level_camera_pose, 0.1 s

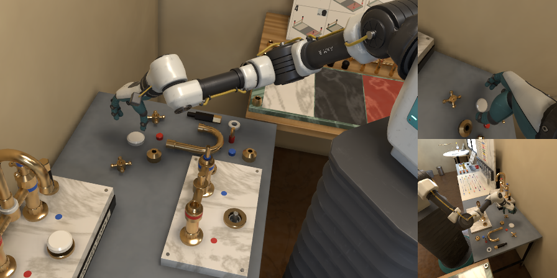R -144 806 910, -1 100 1, -86 -1 51, 67, tips 15 6 125, 24 88 126, 6 88 125, -10 40 66, -22 39 60. Base. Camera 938, 6 69 73, 100 -8 0
R464702477499600501414499551067t500500500i500500500m500500500r500500500l500500500 B500500500

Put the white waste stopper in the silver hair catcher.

R464710486498600501414498551067m500499500r501500500
